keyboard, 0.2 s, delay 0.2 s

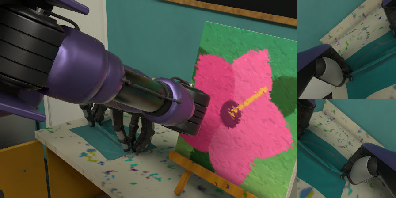R -83 797 1629, -1 100 0, 81 0 59, 0, tips 26 68 219, 37 91 221, 7 89 219, -22 88 213, -48 91 191. L -235 797 1855, 0 100 0, -81 0 -59, 0, tips 26 -66 219, 37 -90 220, 7 -88 219, -22 -88 213, -48 -91 191. Camera 824, -1 36 93, 100 2 0

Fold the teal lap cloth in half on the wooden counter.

R> r4 thumb 0 3 -1 L> r4 s1 thumb 1 -2 -1 index 0 1 -1
